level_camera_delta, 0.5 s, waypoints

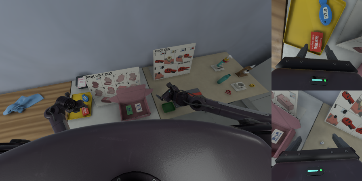R 213 621 332, -24 73 64, 75 -28 60, 110. L -439 720 221, -5 99 12, 89 -1 45, 60. Base. Camera 797, 0 88 47, 100 0 0

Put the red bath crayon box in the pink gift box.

R499500500 L489549513500500500500
